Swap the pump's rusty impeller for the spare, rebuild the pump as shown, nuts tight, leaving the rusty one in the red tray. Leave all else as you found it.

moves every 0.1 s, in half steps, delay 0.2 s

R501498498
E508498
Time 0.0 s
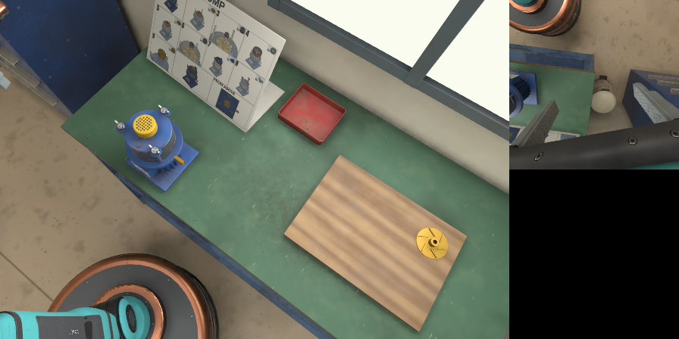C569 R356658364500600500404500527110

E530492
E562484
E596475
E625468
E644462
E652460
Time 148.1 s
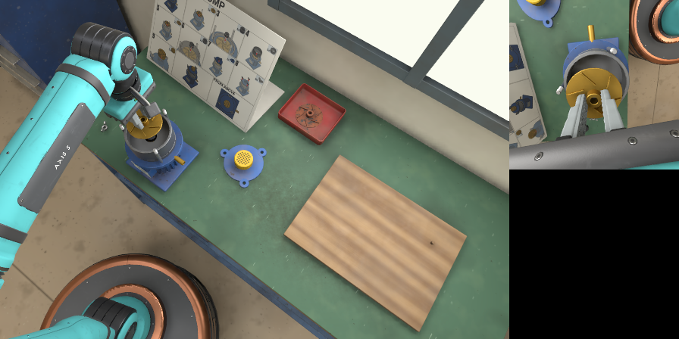C569 R439678350500600500451500413022

hold
hold
R499512498
R499526498
R499534498
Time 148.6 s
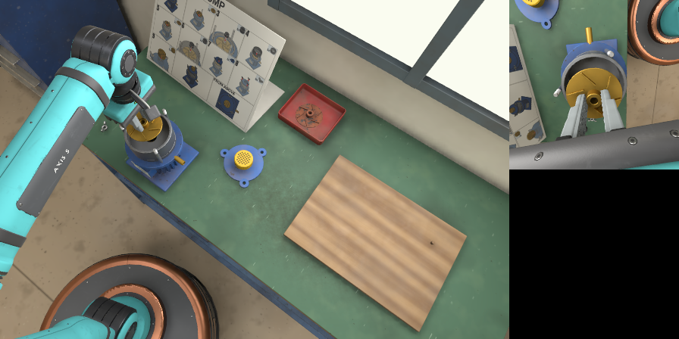C569 R439679349500600500451500413022

R501534497
R501532497
R501534497
R499536498
R499536498
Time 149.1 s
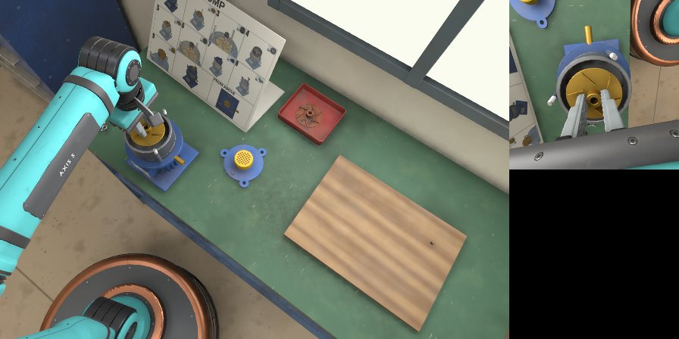C569 R439686349500600500451500413022

R499528498
hold
hold
hold
R499500498500500500515
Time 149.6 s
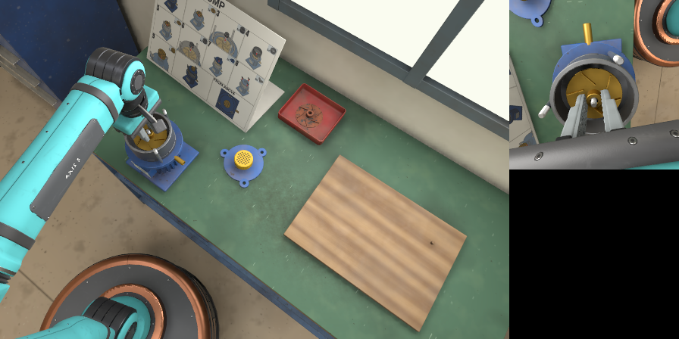C569 R439691349500600500451500413022

R499500498500500500510
hold
hold
R499492498
R499470498
R495444503
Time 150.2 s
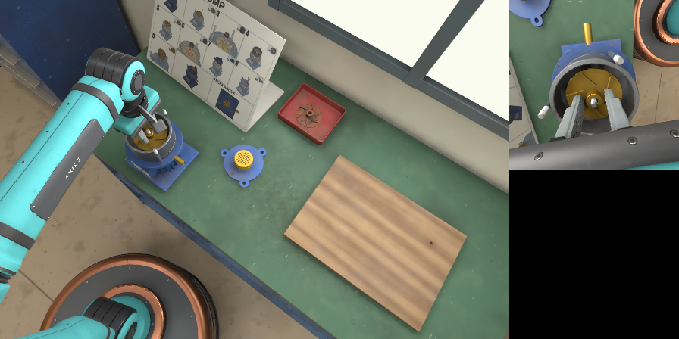C569 R439692349500600500451500413032

R478434526500494500500
R456440552500488500500
R433464582500482500500
R417488600500478500507
R411510609500476500500
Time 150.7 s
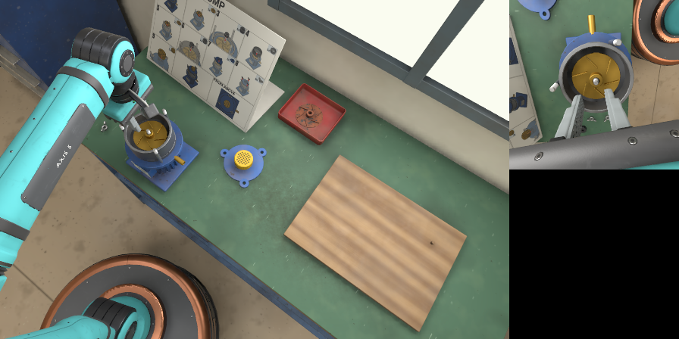C569 R435682354500600500455500411032

R409524609501474502500
R410536607501474502500
R411548606501474502500
R416562602501476502500
R420574596502476501500
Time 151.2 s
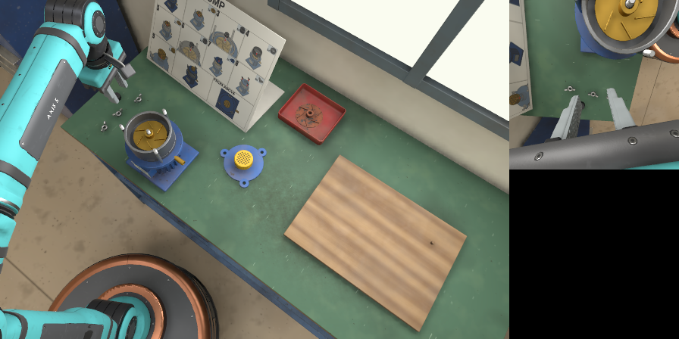C569 R416686378500600500472500404039

R427590587502474501500
R437602575502474500500
R448618562502474500500
R460626546500476500500
R475620529500478502500
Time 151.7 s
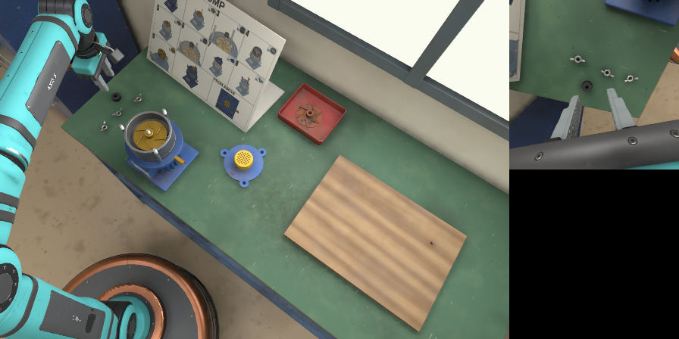C569 R403702394501600500487500401039

R487602515502482502500
R494566506502488502500
hold
hold
hold
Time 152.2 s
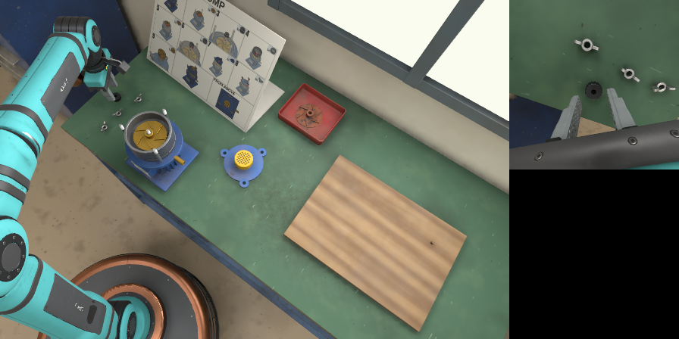C569 R399723400500600500500500400039

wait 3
R502498498
hold
hold
R502512498
R502526498
R502532498
R502526498
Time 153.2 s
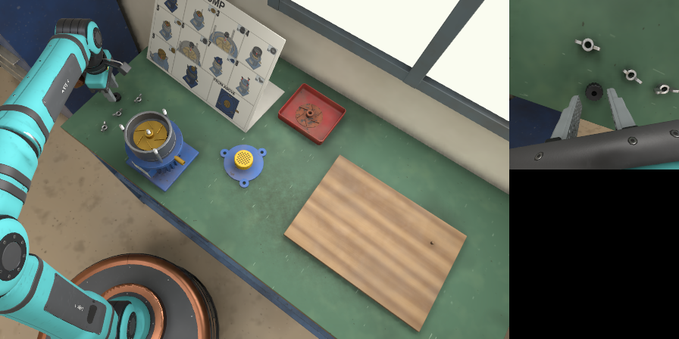C569 R399724400500600500501500400039

R502516498
hold
R500502498
hold
R500498498500500500462
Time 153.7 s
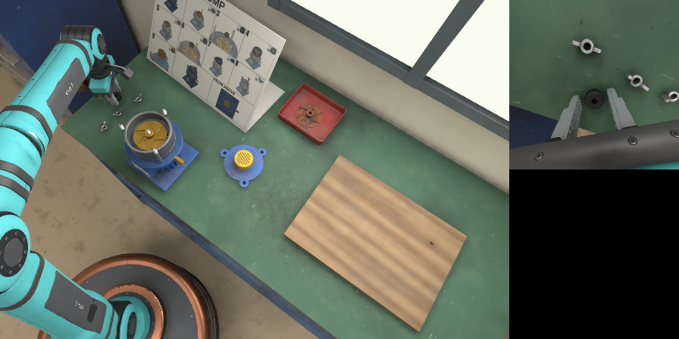C569 R399729400500600500501500400039

hold
hold
hold
R500484498
R500462498
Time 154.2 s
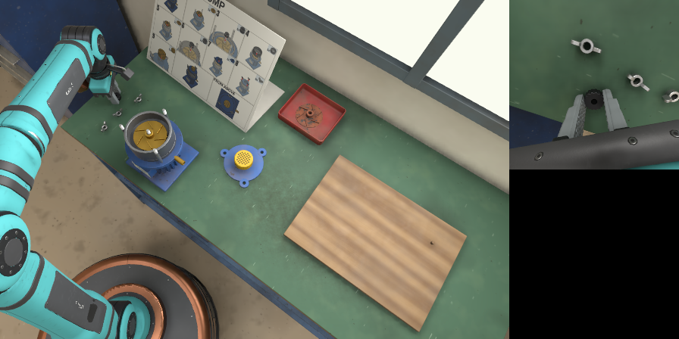C569 R399729400500600500501500400027

R500454498
R502464498
R502480498
hold
hold
